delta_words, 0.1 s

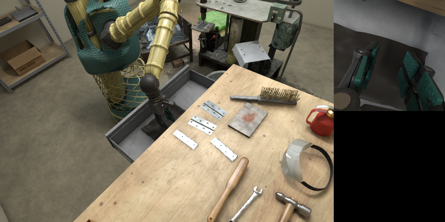R -110 841 621, 19 97 -17, -68 1 -73, 42. Camera 1673, -10 77 63, 99 13 0

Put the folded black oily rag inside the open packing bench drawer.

R left 17 down 7 near 36 tipnear 6 tipright 7 open 1
